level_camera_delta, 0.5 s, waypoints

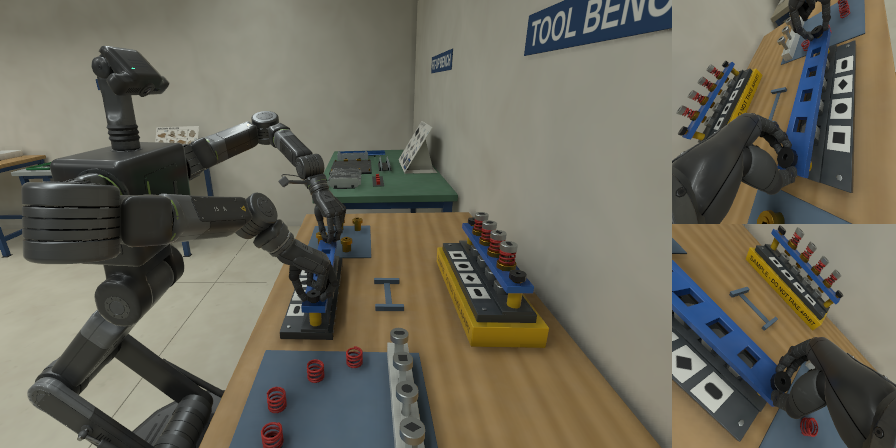R -65 418 695, 0 100 0, 99 0 15, 23, tips 15 27 124, 24 66 125, 6 66 124, -10 43 56, -22 42 51. L -41 418 1019, 0 100 1, -57 -1 82, 24, tips 15 -27 124, 23 -67 124, 6 -66 124, -10 -43 56, -22 -42 51. Base. Camera 1359, -1 35 94, 100 4 0

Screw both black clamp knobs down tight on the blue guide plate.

R500500501499592501485t504523492i498488497m500491497r500500500l501499500 L500501500500591500485t501481495i499508498m500507498r500500500l501501501 B500500500
